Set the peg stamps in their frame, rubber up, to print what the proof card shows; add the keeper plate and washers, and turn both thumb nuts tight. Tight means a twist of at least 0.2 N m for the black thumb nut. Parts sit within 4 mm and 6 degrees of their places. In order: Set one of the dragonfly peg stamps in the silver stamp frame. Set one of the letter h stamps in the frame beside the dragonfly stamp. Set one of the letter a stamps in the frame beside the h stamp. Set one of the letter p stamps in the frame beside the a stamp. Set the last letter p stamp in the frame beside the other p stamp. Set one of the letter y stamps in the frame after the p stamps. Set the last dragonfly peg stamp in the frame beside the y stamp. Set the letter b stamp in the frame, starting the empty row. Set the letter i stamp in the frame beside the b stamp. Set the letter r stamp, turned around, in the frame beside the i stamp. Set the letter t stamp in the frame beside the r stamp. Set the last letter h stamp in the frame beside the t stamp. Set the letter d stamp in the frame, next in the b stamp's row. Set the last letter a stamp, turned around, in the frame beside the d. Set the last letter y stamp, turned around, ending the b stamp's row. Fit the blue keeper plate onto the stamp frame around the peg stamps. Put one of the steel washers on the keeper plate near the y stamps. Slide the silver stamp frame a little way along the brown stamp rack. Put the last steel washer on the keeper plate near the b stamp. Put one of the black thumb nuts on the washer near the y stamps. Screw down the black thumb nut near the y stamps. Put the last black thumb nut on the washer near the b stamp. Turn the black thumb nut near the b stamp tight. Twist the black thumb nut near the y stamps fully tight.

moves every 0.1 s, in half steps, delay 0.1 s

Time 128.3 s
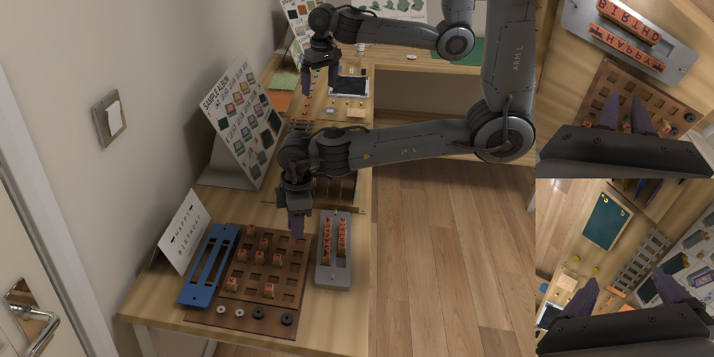C536 R538633558501600498417500445094e624588538 L509666432501600500517500401024e596588412

L480500504500466500500
L483500505500466500500
L481498506498466501500
L480500504498464501500
L482500503500464500500
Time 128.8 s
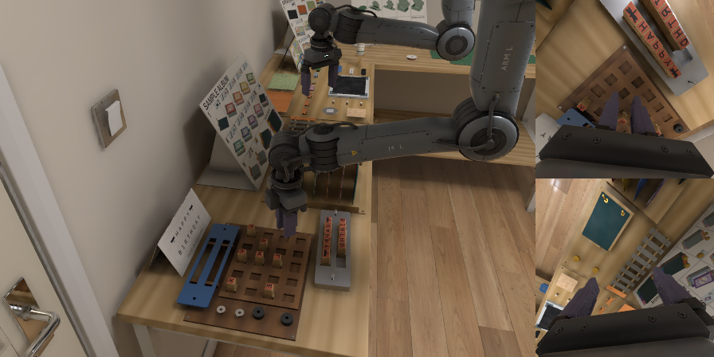C536 R538633558501600498417500445094e624588538 L503666433501600500549499413024e591589415

L482498503500466500500
L482500503500466500500
L480500504501466502500
L483500505500466500500
L482500503500464500500
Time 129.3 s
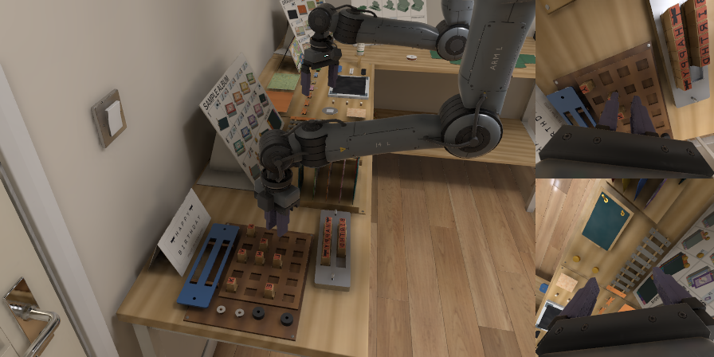C536 R538633558501600498417500445094e624588538 L498666434501600501575500434024e586589419

L480500504500464500500
L482502503500466500500
L482504503498466501500
L484508502498466501500
L486514503500468500500
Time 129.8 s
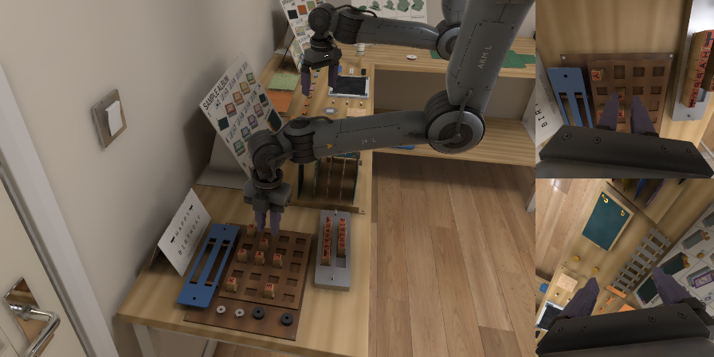C536 R538633558501600498417500445094e624588538 L493667435501600500593500463024e580589422

L490524502500474500500
L493532503500484500500
L496534501
L500532500
L502526499
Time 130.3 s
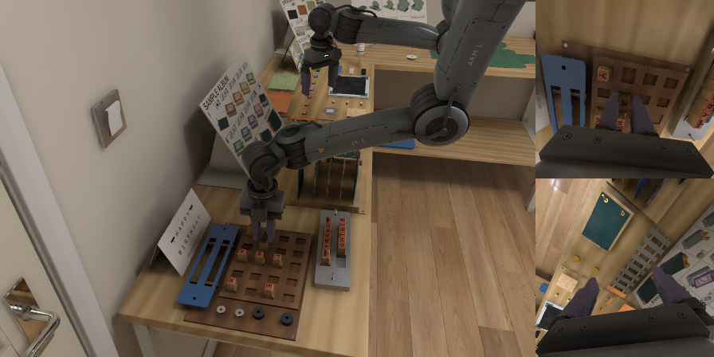C536 R538633558501600498417500445094e624588538 L491675435501600501598499479024e575588428

L501518502
L500510500
hold
L500500500
hold
L500500500500500500476
hold
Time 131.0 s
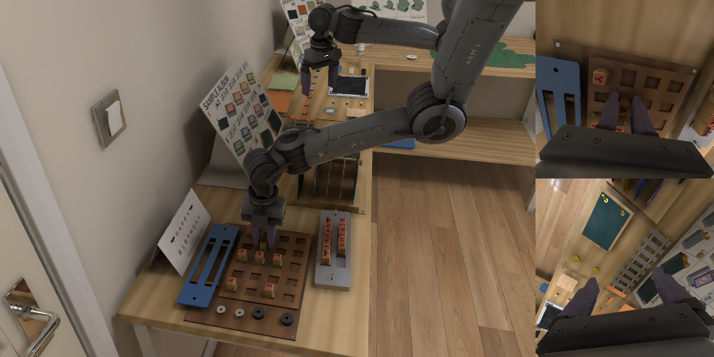C536 R538633558501600498417500445094e624588538 L491678435501600501598500479024e574588429

hold
hold
hold
hold
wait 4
L500484500
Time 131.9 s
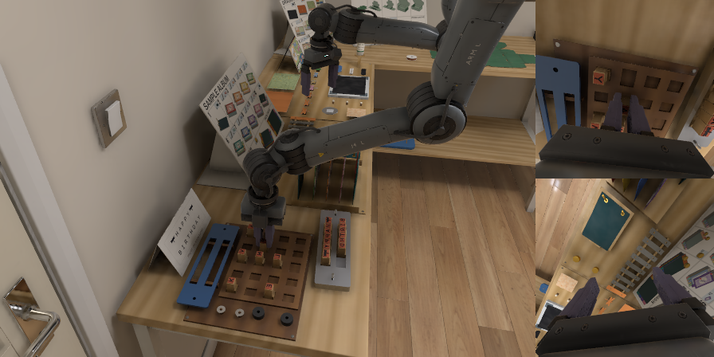C536 R538633558501600498417500445094e624588538 L491678435501600501598500479015e574588429

L500466500
L499456498
L499454498500504500500
L502464499500516500500
L504478500500530500500
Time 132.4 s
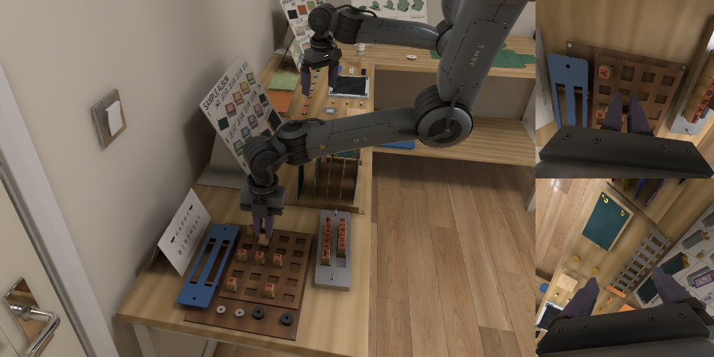C536 R538633558501600498417500445094e624588538 L491669435500600501597500477015e577589426

L509486496500536500500
L513490495500536500500
L515494494500536500500
L517496495500536500500
L517498495500534500500
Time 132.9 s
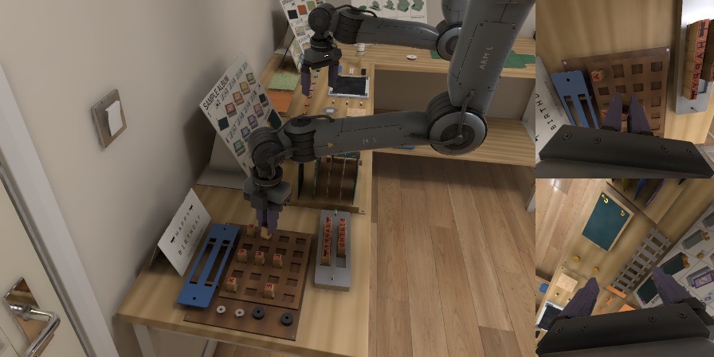C536 R538633558501600498417500445094e624588538 L494665434500600500585500448015e581589421

L517500495500534500500
L517500493502536499500
L517502493501536497500
L517502493500536500500
L517500493500536500500
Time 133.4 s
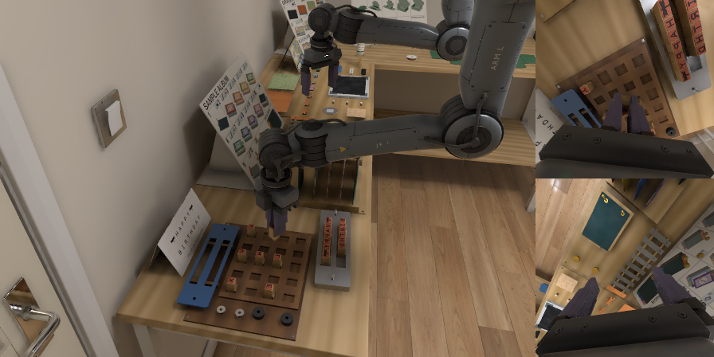C536 R538633558501600498417500445094e624588538 L498665433501600501565500424015e586589418

L519500494500534500500
L517498495500534500500
L519498494500536500500
L519500493500536500500
L517500493500536500500
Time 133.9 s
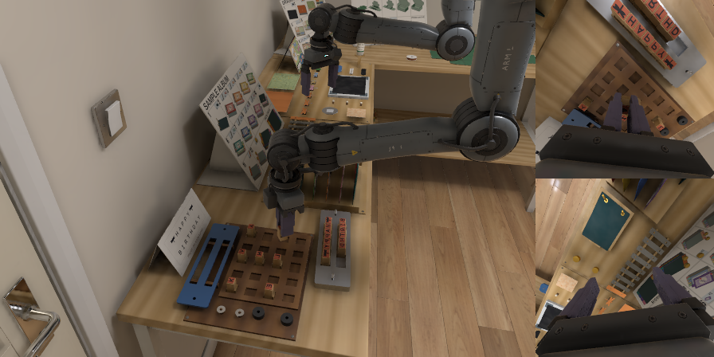C536 R538633558501600498417500445094e624588538 L504665432501600500532500405015e591589415

L517500493500536500500
L517500493500536500500
L519500493500534500500
L519502493500534500500
L517502493500536500500
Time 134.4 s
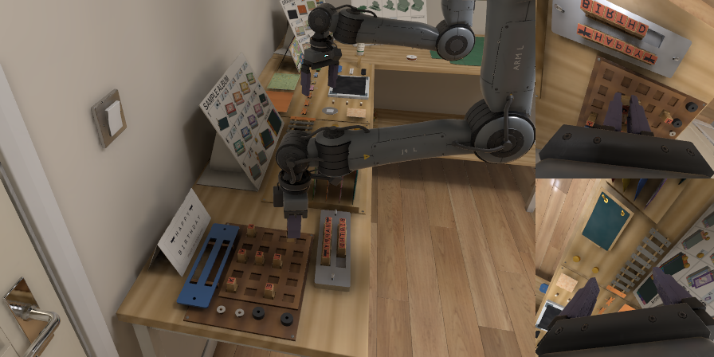C536 R538633558501600498417500445094e624588538 L509664430501600500498500400015e596588412

L517500493500536500500
L517500493500536500500
L519500493500536500500
L519500494500534500500
L517500495502534499500
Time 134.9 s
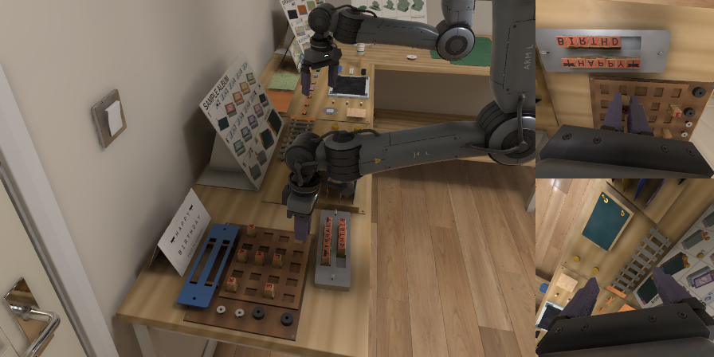C536 R538633558501600498417500445094e624588538 L513665428500600499467499406015e600587409

L517502493501536497500
L517502495500536500500
L517500495500536500500
L517500495500536500500
L517500493500534500500
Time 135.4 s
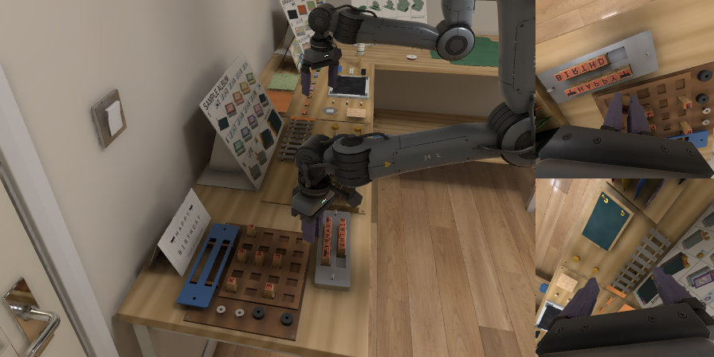C536 R538633558501600498417500445094e624588538 L519665427500600499434500425015e603586406

L519500493500536500500
L517498493500536500500
L517498495500536500500
L519498494500536500500
L519500493500534500500e501494476
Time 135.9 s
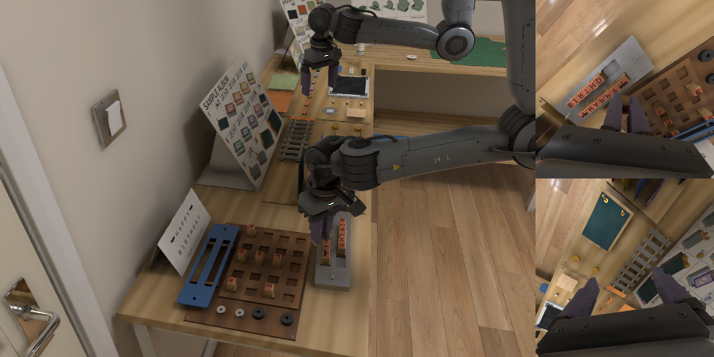C536 R538633558501600498417500445094e624588538 L524665425500600499412499452015e606585401

L517502493500534500500
L517502493499536498500
L519500494501536497500
L517500495502536499500
L517502493500536500500
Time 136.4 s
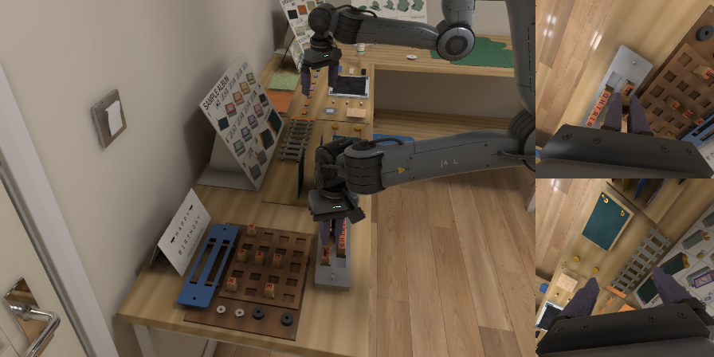C536 R538633558501600498417500445094e624588538 L529665423500600499402500481015e606583395

L517502495500536500500
L516504498500532500500
L520516496500522500500
L522528496500510500500
L514534499
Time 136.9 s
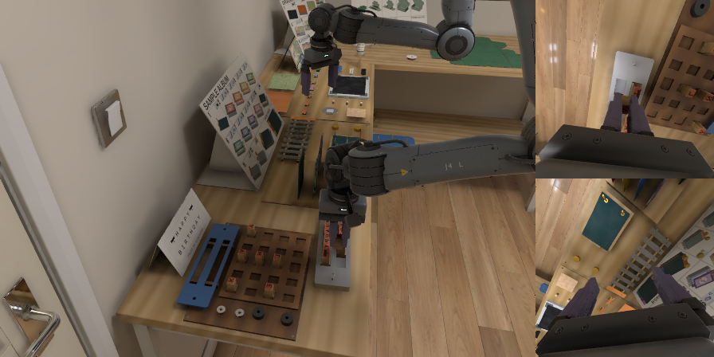C536 R538633558501600498417500445094e624588538 L535666422500600499401500515015e605580385

L503534501
L499526503
L501518502
hold
L498502501
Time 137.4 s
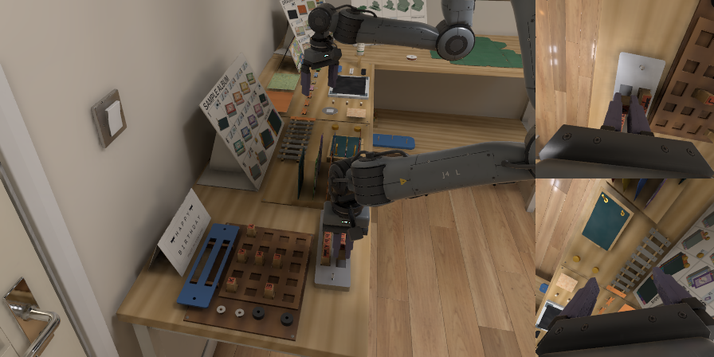C536 R538633558501600498417500445094e624588538 L537674422500600499401500516015e601579379

hold
hold
L500502500
hold
L499504498
L499504498
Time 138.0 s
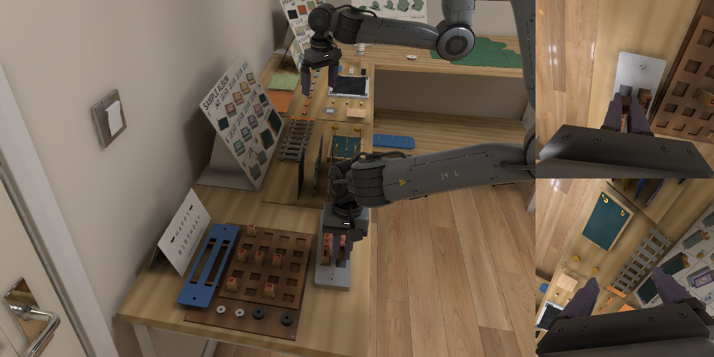C536 R538633558501600498417500445094e624588538 L536675422500600499401500516015e601579379

L500506500
L500508500
L500510500
L499510503
L499504503
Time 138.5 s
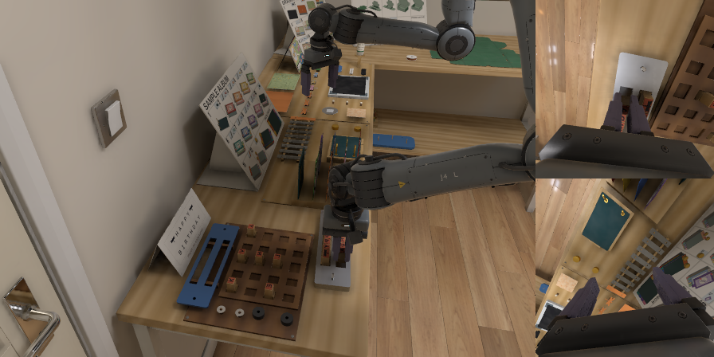C536 R538633558501600498417500445094e624588538 L537677422500600499401500516015e600579379

L499502503
L499502503
L500502504
hold
hold
L501500504
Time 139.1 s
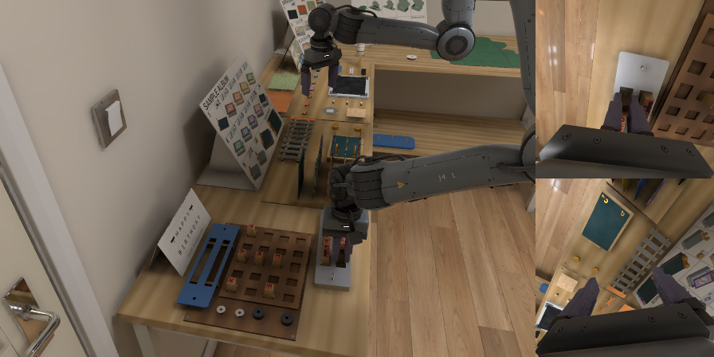C536 R538633557501600498417500445094e624588538 L537677422500600499401500516015e600579379

hold
L501500502
L501498502
hold
hold
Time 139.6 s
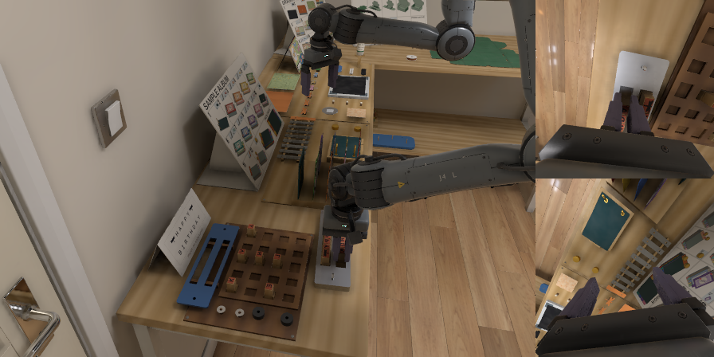C536 R538633558501600498417500445094e624588538 L537677422500600499401500516015e600579379

hold
hold
L500502500
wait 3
L500500500500500500515
L500500500500500500509
hold
hold
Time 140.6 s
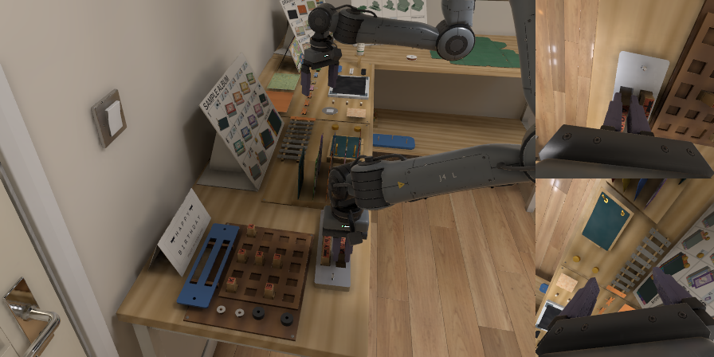C536 R538633558501600498417500445094e624588538 L537677422500600499401500516015e600579379

hold
hold
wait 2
L500484500
L501468502
L499460503
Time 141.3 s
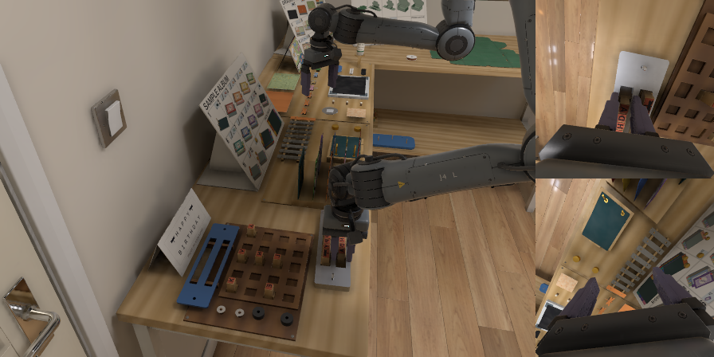C536 R538633558501600498417500445094e624588538 L537676422500600499401500516024e601579379

L493458503500498500500
L489468504500484500500
L485482506500470500500
L484492509500464500500
L480496510500464500500
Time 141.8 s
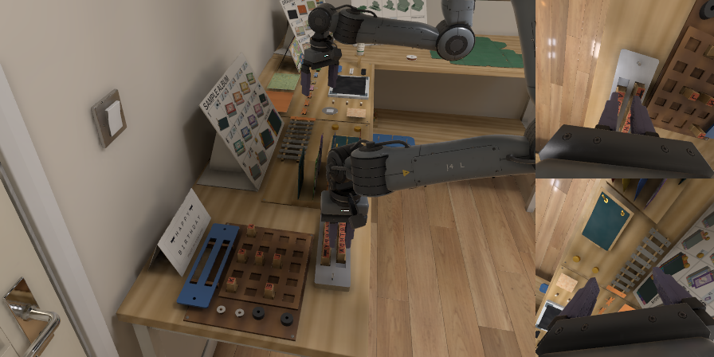C536 R538633558501600498417500445094e624588538 L535667423500600499400500504024e606580386

L480498510500464500500
L478500511500464500500
L479502513500464500500
L479500513500464500500
L480498510500464500500
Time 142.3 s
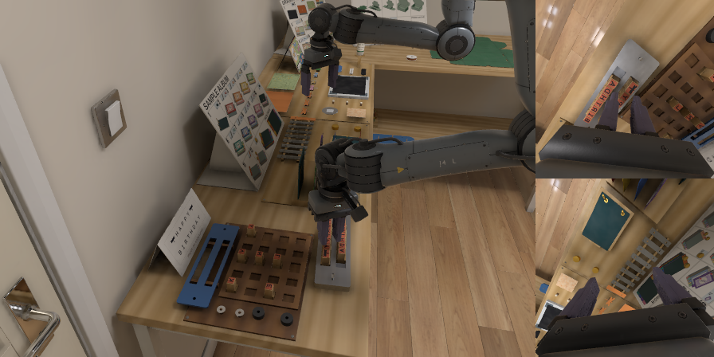C536 R538633558501600498417500445094e624588538 L529666427500600500405500469024e606584395

L478498511500466500500
L478500511498466501500
L479500513498464501500
L480500510500464500500
L478500509500464500500
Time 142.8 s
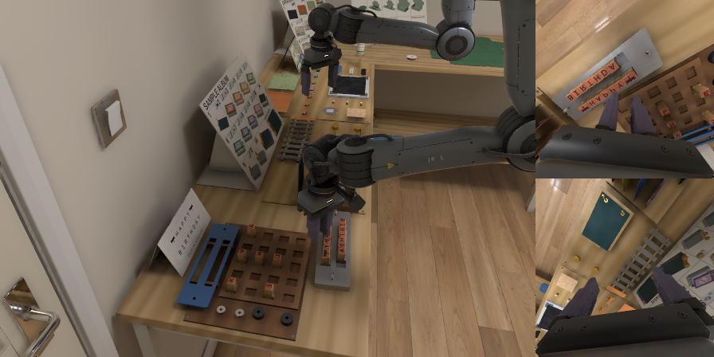C536 R538633558501600498417500445094e624588538 L523666430500600499421500439024e603585401

L478500509500464500500
L480500510500466500500
L480500510500466500500
L480498510500464500500
L478498511500464500500
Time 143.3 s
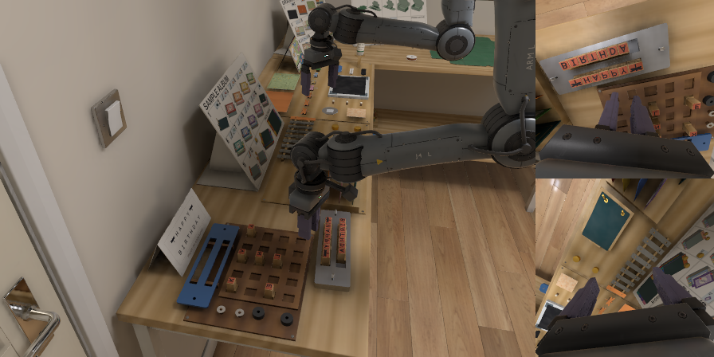C536 R538633558501600498417500445094e624588538 L517666432501600499446500416024e600587406

L478500511498464501500
L481500512498464501500
L480500510501466502500
L480500510501466502500
L478500511500464500500
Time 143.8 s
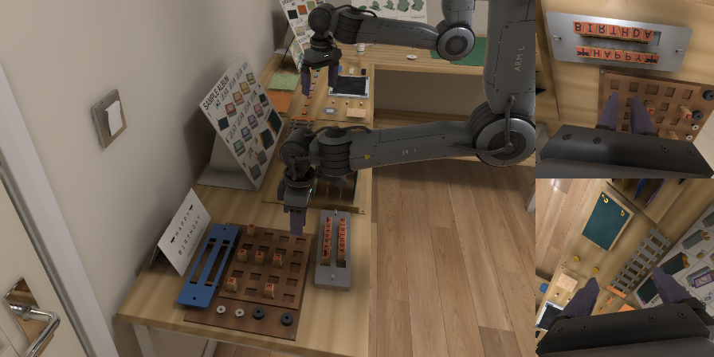C536 R538633558501600498417500445094e624588538 L511666435501600500478500402024e595588410

L477500512500464500500
L478500511500464500500
L480500508500464500500
L480500508500466500500
L478500511500466500500
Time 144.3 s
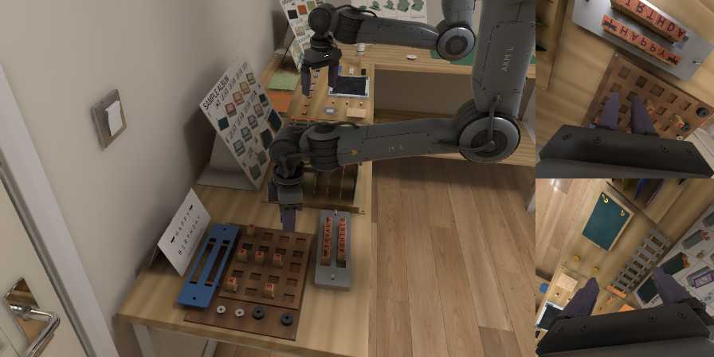C536 R538633558501600498417500445094e624588538 L505666438501600500513500401024e590589414

L479498513500464500500
L481498512500464500500
L480500510500464500500
L480500510500464500500
L478500511500466500500
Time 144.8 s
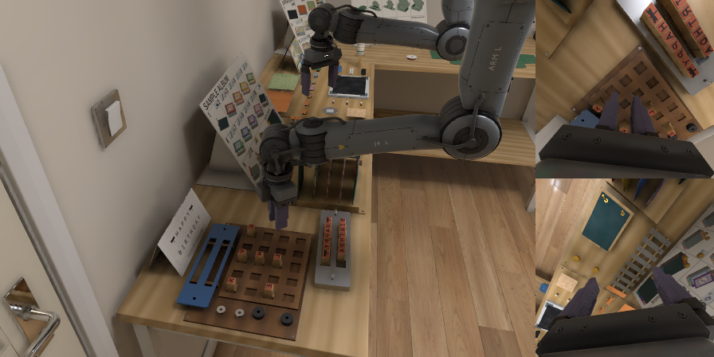C536 R538633558501600498417500445094e624588538 L500666440501600500543500410024e584589418

L480500510500466500500
L478498511498464501500
L478500511498464501500
L478500511500464500500
L480500510500464500500
